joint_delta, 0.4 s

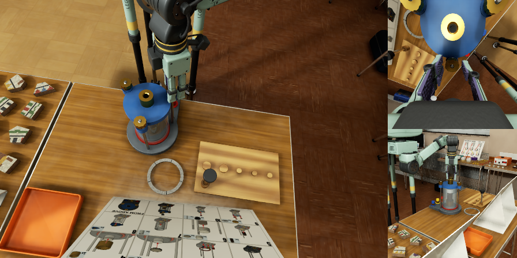R joints -87 113 66 126 57 94 -165, 547 87 986, 0 1 -100, -87 -49 0, 42. Torso joints 613. Base. Camera 883 134 1457, -43 4 -90, -8 99 8

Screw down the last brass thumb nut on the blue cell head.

R500500500500500500500478 B500500500
